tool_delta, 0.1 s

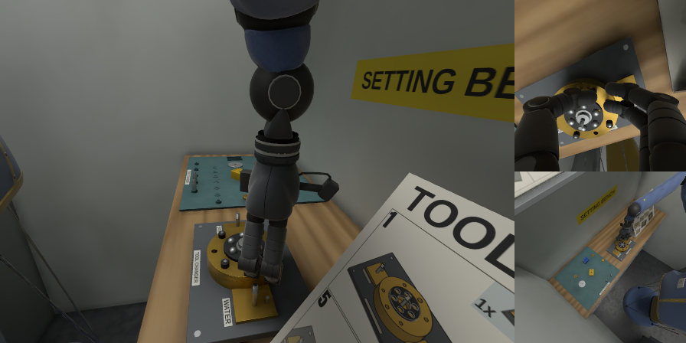R 32 274 299, 1 100 1, -28 1 -96, 10, tips 0 -16 157, 15 16 160, -15 16 160. Camera 328, 2 37 93, 100 -5 0

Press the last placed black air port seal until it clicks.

R500504497499500500511t500489510i500500500m500500500
